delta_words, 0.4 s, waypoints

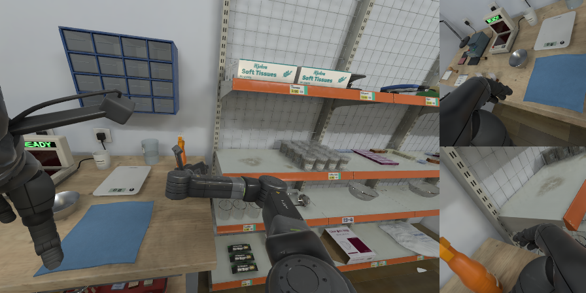R -105 347 566, -47 41 78, 86 0 51, 96, tips 15 -12 123, 21 106 124, 4 106 125, -13 107 122, -28 104 102. L -225 199 141, 0 100 0, 80 0 -59, 96, tips 15 12 123, 21 -106 124, 4 -106 125, -13 -107 122, -28 -104 102. Camera 453, 3 39 92, 100 -8 0

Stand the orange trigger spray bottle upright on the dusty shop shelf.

R left 17 down 12 away 27 close 10t500509502i500492501m500494500r500492500l500495503 L tipaway 0
